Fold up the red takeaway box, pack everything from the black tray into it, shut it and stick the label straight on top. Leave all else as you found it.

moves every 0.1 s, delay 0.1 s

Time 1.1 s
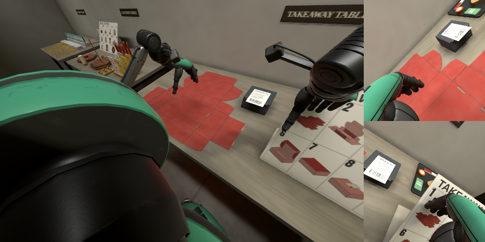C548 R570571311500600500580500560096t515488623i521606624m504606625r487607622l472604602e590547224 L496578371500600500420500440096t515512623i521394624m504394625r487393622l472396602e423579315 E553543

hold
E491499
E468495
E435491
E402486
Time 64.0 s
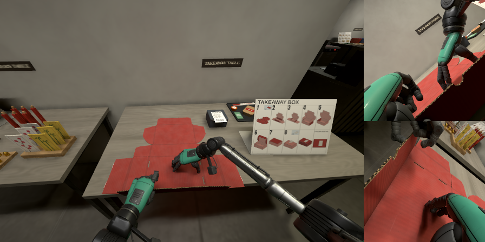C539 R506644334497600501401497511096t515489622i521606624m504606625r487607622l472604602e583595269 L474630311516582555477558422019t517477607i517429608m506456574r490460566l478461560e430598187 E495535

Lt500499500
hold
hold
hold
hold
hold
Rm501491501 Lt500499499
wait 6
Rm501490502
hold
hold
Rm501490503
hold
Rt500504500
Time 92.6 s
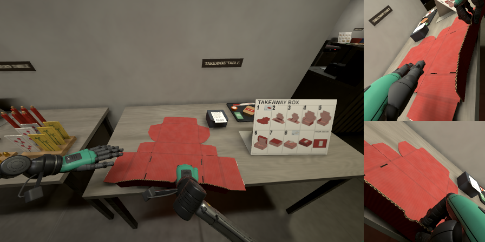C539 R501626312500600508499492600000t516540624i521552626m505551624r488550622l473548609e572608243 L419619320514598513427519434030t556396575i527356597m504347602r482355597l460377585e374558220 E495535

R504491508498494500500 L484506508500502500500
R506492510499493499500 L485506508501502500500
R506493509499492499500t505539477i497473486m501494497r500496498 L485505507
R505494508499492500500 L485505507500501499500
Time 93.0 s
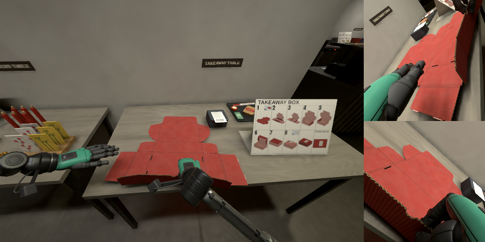C539 R502623315500600506490494599000t516541624i521553626m503551624r488549621l473548609e573607245 L413622323515598513426520436030t556396575i527356597m504347602r482355597l460377585e375562222 E495535

R505495508499493500500 L484505508500502499500
R505495509499493500500i497471485l499500500 L484505508501502500500
R505495510499492500500 L484505508501502500500
R505494510499492500500 L485505508
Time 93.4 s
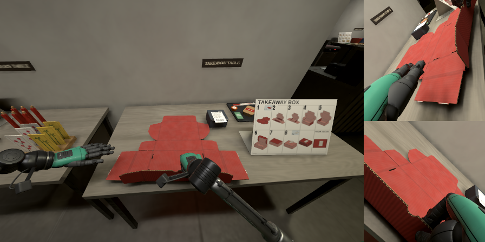C539 R505621319499600504477496597000t517541624i521554627m504551624r488548620l473548608e577605249 L405625327517598513424521439030t556396575i527357597m504347602r482355597l460377585e377569226 E495535

R506494509499492500500 L485505507501502500500
R506495509499492500500t504537478i497469484 L485506506
R505494509499492500500 L484506507500502500500
R505494509499492499500 L484505507500502499500
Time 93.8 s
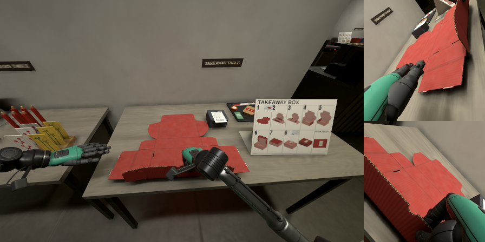C539 R507618323499600503466497594000t517542624i521554627m504551624r488547620l473548608e580603253 L398627330518598513422522441030t556396575i527357597m504347602r482355597l460377585e379572231 E495535

R505495510499492499500 L484505507
R505494510499492500500t502537478i497468483m501496498r500500501 L484505507501502500500
R505494509499492500500 L484505507
R505494509499492500500t502536478m500496498r500499500 L484505507500502500500
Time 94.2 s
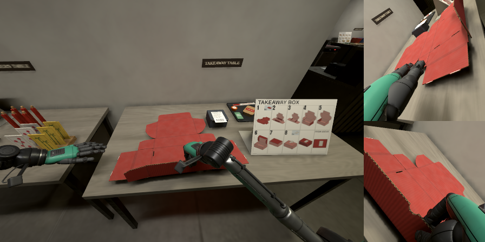C539 R509616327500600501456499590000t517542624i521555627m505551624r488547620l473548608e582601256 L392629333519597514421524444030t556396575i527357597m504347602r482355597l460377585e381574235 E495535

R505494509499492500500 L484505508
R505494508499492500500r500496498 L485505508501501500500
R504496506499494500500 L489504506501501500500
R503497504500496500500 L492502504500501500500
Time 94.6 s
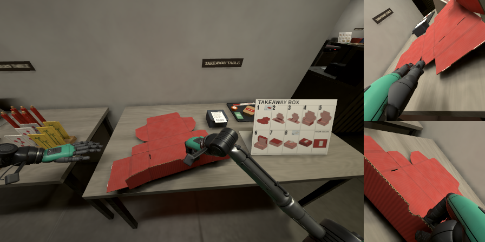C539 R512614330500600500446500584000t517542624i521554627m504551624r487547620l473548608e585598260 L385631336520597514420525446030t556396575i527356597m504347602r482355597l460377585e384576243 E495535

hold
R501499500
Rt501536478r502496498
hold
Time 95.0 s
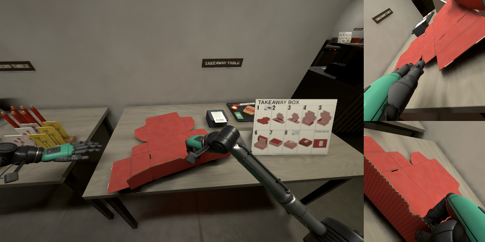C539 R512613331500600500444500583000t517542624i521554627m504551624r487547620l473548608e585598260 L384632337520597514419524446030t556396575i527356597m504347602r482355597l460377585e385576245 E495535

L500501500
R499498500499498500500 L502503502
R499495500499497499500 L504507504501501499500
R500493501499496499500 L506511505
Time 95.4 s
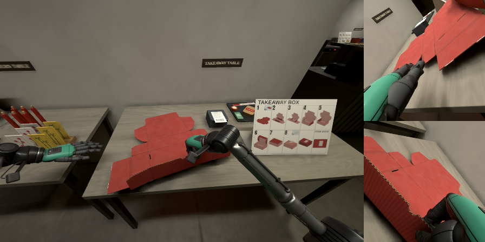C539 R512613331500600499443501582000t517542624i521554627m504551624r489547620l473548608e585598261 L385633337520597514419525446030t556396575i527356597m504347602r482355597l460377585e385576245 E495535

R500491501499495499500 L508514505500501499500
R500491501499495499500 L508515505500501499500
R500491500499494499500t500536479m501496498 L508516506501501499500
R500491500499494499500 L507515506501501499500
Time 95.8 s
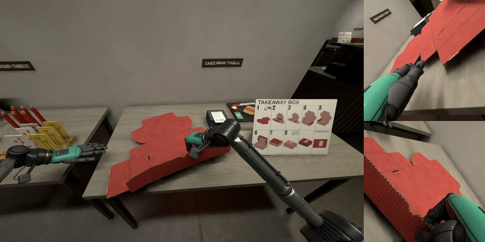C539 R512609331502600498436503577000t517542624i521554627m504551624r489546620l473548608e585596265 L389640340523596514419527448030t556396575i527357597m504347602r482355597l460377585e389579251 E495535

R500491500499495499500 L507514506501501499500
R499491500499495500500 L507514506501501499500
R498491500499494500500 L507514506501501499500
R499491501499494499500 L507514506
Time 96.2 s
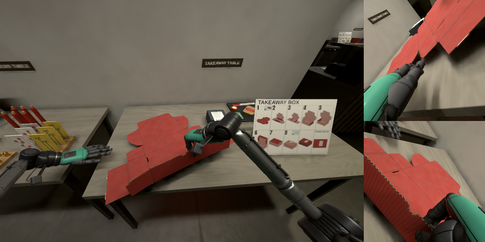C539 R511605331503600497431504572000t517542624i521554627m505551624r489546620l473548608e585594268 L392646343525596515419529450030t556396575i527356597m504347602r482355597l460377585e394581257 E495535

R499492501499495499500 L508515506501501500500
R499492500499495499500t499536479m500497499 L507515506501501499500
R500491499499495499500 L506514506
R500493500499496499500 L505510505
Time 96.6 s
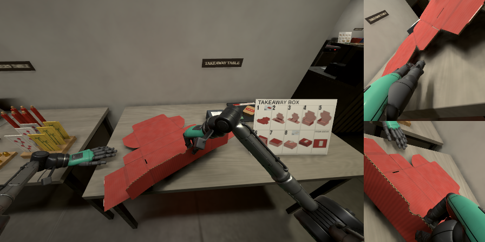C539 R511602331505600496426506567000t517542624i521554627m505551625r489546620l473548608e584593270 L395652345526595516419531451030t556396575i527357597m504347602r482355597l460377585e398581262 E495535

R499495500499497500500 L504507503501501500500
hold
L501500500
R500499500
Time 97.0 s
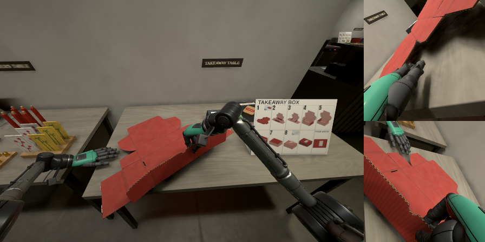C539 R511601331505600495424507564000t517542624i521554627m505551625r489547621l473548608e584592272 L396655346527595516418531452030t556396575i527356597m504347602r482355597l460377585e401579268 E495535

hold
hold
hold
Rt499535479i497468482r500495497 L504501499500499500500
L509501497500498500500
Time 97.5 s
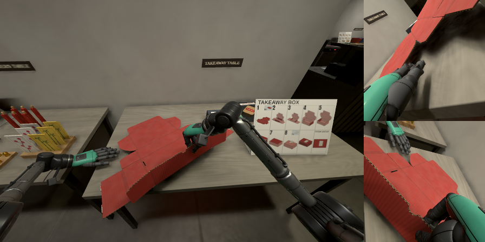C539 R511601331505600495424507564000t517542624i521554627m505551625r489547621l473548608e583592272 L396655346527595516418531452030t556396575i527356597m504347602r482355597l460377585e401581266 E495535

L514502495500497500500
L517502495500497500500
Rr502494497 L518502498500497499500e495509481
L517501502
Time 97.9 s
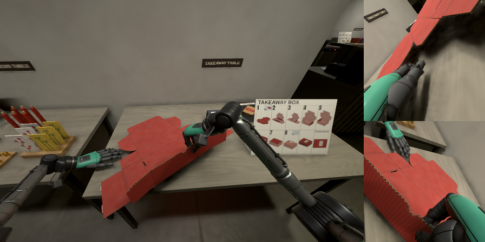C539 R511601331505600495424507564000t516541624i521554626m505551625r487546620l473548608e584592272 L403656345526595517420531448030t556396575i527356597m504347602r482355597l460377585e398586256 E495535

L515501505
L514500508
L514499509
L514499509
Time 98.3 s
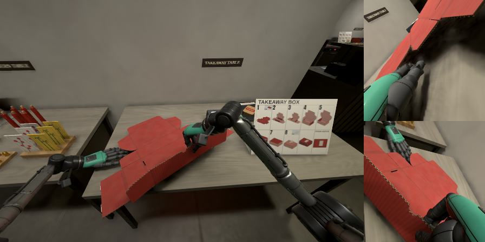C539 R511600331505600495424507564000t516541624i521554626m505551625r489546620l473548608e584592272 L409656346526595517421531447030t556396575i527356597m504347602r482355598l460377585e399587255 E495535

L514499510
Rt498535479i497468482m500498499r500496497 L515499510
L515499510
L514499509
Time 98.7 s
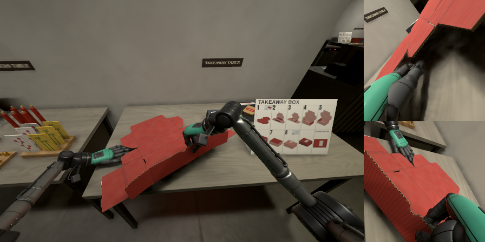C539 R511600331505600495424507565000t516541624i521554627m505551625r488545620l473548608e584592272 L416656351526595517421531447030t556396575i527356597m504347602r482355598l460378585e402588259 E495535

L514499509l500500501
L514499510
R500500499500499499500 L515499510l499500500
L515499509l500499499
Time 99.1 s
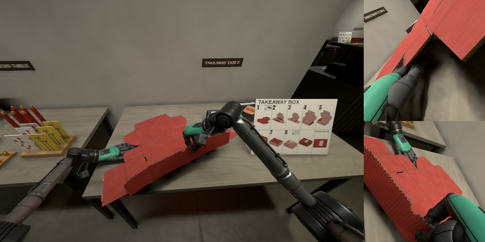C539 R511600331505600495424507565000t517541624i521554627m505551624r488544619l473548608e583592272 L422656355526595517421532447030t556396575i527357597m504347602r482355598l460377586e406588262 E495535

R500499500500499500500 L515499510
L515500510
Rt497536480i497467482m500499500r501499500 L515500509l500498498
L515500509
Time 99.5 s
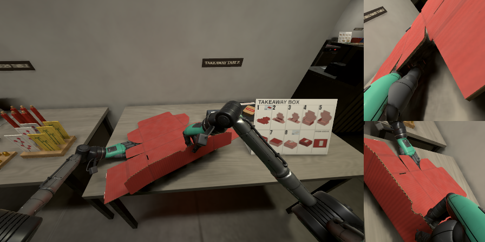C539 R511600331506600495424507565000t516541624i521554627m505550624r488543618l473548608e584592272 L428656359527595517421532447030t556396575i527357597m504347602r483355598l460376585e409588266 E495535

L513499508
Rt497536479i497466481r500501501 L511498506
L507499503
hold
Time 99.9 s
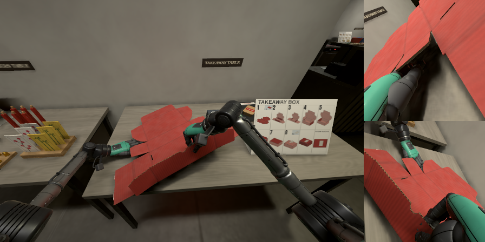C539 R511600331506600495424508565000t516541624i521555627m505551625r489544619l473548608e583592272 L433655362528595517421532447030t556396575i527357597m504347602r483355598l460376585e412587268 E495535

Rt497535480i497467482r500497498
hold
Rm500498498r501493496
hold
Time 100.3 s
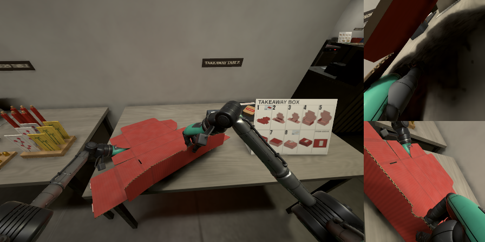C539 R511600331505600495424507564000t515541624i521553626m504552625r488547621l473548608e583592272 L433656362527595517421532447030t556396575i527357597m504347602r482355597l460376585e412588268 E495535

R501502499
R501506498501500500500
R502512498502500501500
R503516497503500502500
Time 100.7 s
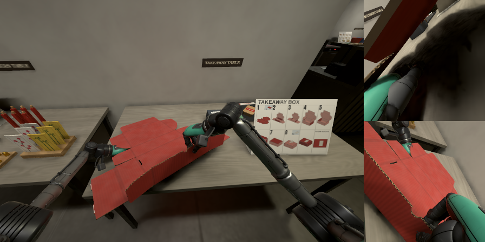C539 R511602331505600496424507564000t515540624i521553626m504552625r488547620l473548608e584592271 L433656362526595517421532447030t556396575i527357597m504347602r482355597l460376585e412588268 E495535

R504518496503501503500r502492496
R504520495503501503500
R503520496503500503500
R503519496503500503500t498535480i497469483m500499500r502492495
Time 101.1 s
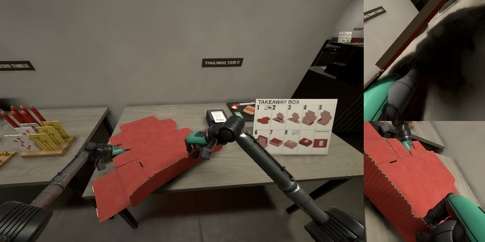C539 R512610330501600500424501565000t515540624i521553626m504552625r488547621l473548608e588595263 L433656362527595517421532447030t556396575i527357597m504347602r482355597l460376585e412588268 E495535

R503519496503501502500
R503520496502501502500
R503521496502500503500
R503520497503500503500
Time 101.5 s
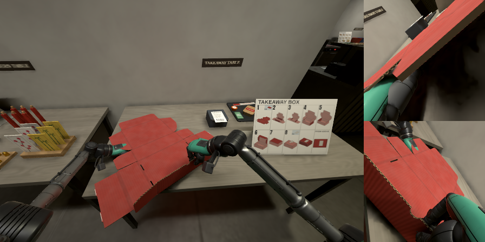C539 R513618328496600503425495566000t515540624i521553626m504552625r489547620l473548608e591596255 L433656362526595517421532447030t556396575i527357597m504347602r482355597l460376585e412588268 E495535

R503519497503501502500
R503519496503501502500
R503517496502501502500
R502513498502501502500
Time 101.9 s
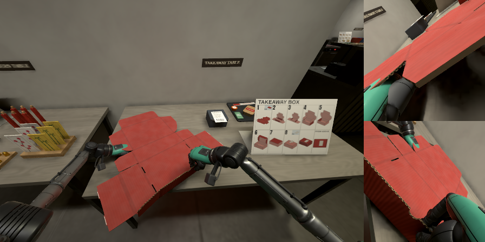C539 R514627327492599508426489566000t515540624i521552626m504552625r489547620l473548608e593597248 L433656362526595517421532447030t556396575i527357597m504347602r482355597l460376585e412588268 E495535

R502508499
hold
R500501500r500494496
hold
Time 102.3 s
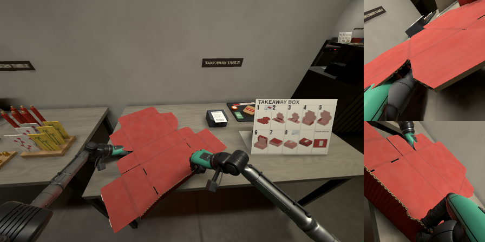C539 R515631327490599510427486566000t515539624i521552626m504551625r489546619l473548608e594597245 L433656362526595517421532447030t556396575i527357597m504347602r482355597l460376585e412588268 E495535

hold
Rt500534482i497473485
Rt498518493i499486494m500500501r501497498
Rt500499500i499500500m500501500r501500500
Ri499501500r500501500l500501500
